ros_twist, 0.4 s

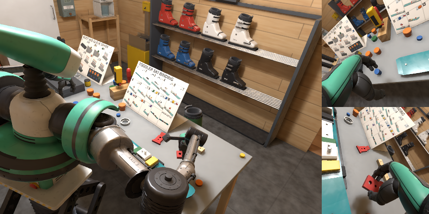R 322 -423 119, 2 0 -100, 91 41 2, 33, tips 15 23 124, 24 71 125, 6 71 125, -10 42 56, -22 42 51. L 434 300 171, 0 1 -100, -100 0 0, 63, tips 15 -8 125, 24 -85 125, 6 -86 126, -10 -40 66, -22 -39 60. Base. Camera -371 -571 817, 78 30 -55, 39 -92 5

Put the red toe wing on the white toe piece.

right_twist: {linear: {x: 0.015, y: 0.026, z: 0.003}, angular: {x: -0.02, y: 0.01, z: 0.69}}
right_gripper: {position: 0.018}
right_thumb: {thumb_x: 0.000, thumb_y: 0.000, thumb_z: 0.000}
right_index: {index_x: 0.000, index_y: 0.000, index_z: 0.000}
right_middle: {middle_x: 0.000, middle_y: 0.000, middle_z: 0.000}
right_ring: {ring_x: 0.000, ring_y: 0.000, ring_z: 0.000}
right_little: {little_x: 0.000, little_y: 0.000, little_z: 0.000}
left_twist: {linear: {x: 0.000, y: 0.000, z: 0.000}, angular: {x: 0.00, y: 0.00, z: 0.00}}
left_gripper: {position: 0.063}
left_thumb: {thumb_x: 0.000, thumb_y: 0.000, thumb_z: 0.000}
left_index: {index_x: 0.000, index_y: 0.000, index_z: 0.000}
left_middle: {middle_x: 0.000, middle_y: 0.000, middle_z: 0.000}
left_ring: {ring_x: 0.000, ring_y: 0.000, ring_z: 0.000}
left_little: {little_x: 0.000, little_y: 0.000, little_z: 0.000}
cmd_vel: {linear: {x: 0.000, y: 0.000}, angular: {z: 0.000}}
